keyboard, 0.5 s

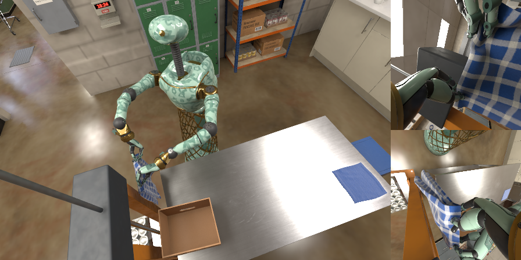R -397 819 387, -23 57 -79, 75 62 23, 0, tips 15 46 101, 18 58 105, 4 31 101. L -348 830 273, -42 66 -62, 71 67 21, 0, tips 14 -33 105, 16 -46 104, 2 -42 107. Camera 1122, -9 83 55, 99 11 0

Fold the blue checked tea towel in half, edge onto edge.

R> f17 w1 L> f17
